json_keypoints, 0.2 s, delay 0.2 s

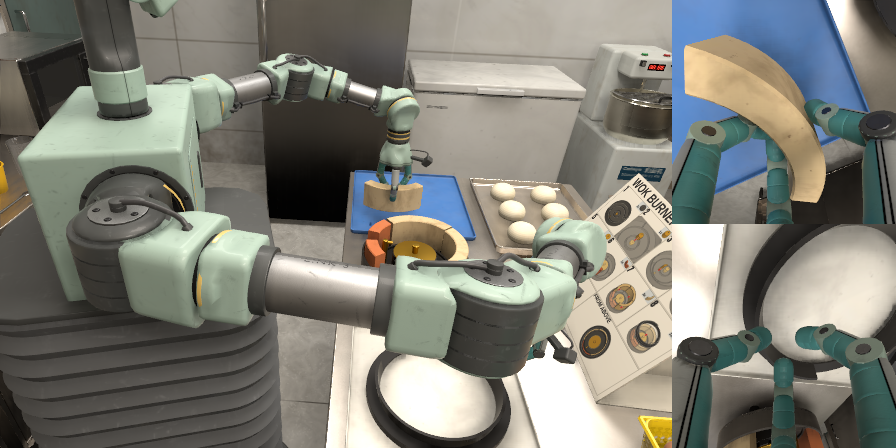R 563 -189 99, -18 10 -98, -88 43 21, 24, tips 0 -20 146, 17 9 146, -17 10 146. L 583 412 91, 0 -3 -100, -31 -95 3, 18, tips 0 27 146, 6 -11 140, -5 -11 140. Base. Camera 164 -653 688, 20 82 -53, 98 -22 3
{"right": {"points": [584.9, -200.5, 216.7, 582.0, -198.5, 94.8, 543.5, -179.6, 103.9], "thumb": [0.0, -20.3, 146.3], "index": [17.3, 9.5, 146.1], "middle": [-17.3, 9.5, 146.1]}, "left": {"points": [582.5, 415.1, 211.1, 576.7, 393.5, 91.7, 588.5, 429.8, 90.6], "thumb": [0.0, 26.8, 146.1], "index": [5.8, -10.8, 140.5], "middle": [-5.4, -10.9, 140.3]}, "base": [0.0, 0.0, 0.000]}

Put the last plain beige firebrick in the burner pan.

{"right": {"points": [584.9, -199.8, 216.8, 582.2, -198.2, 94.8, 543.3, -179.0, 103.9], "thumb": [0.0, -20.4, 146.3], "index": [17.6, 9.8, 146.2], "middle": [-17.6, 9.8, 146.2]}, "left": {"points": [582.6, 415.7, 212.2, 579.1, 401.2, 92.6, 586.3, 423.1, 91.9], "thumb": [0.0, -1.1, 132.4], "index": [-9.3, 5.0, 127.1], "middle": [9.3, 5.1, 127.3]}, "base": [-8.3, -58.4, 0.052]}
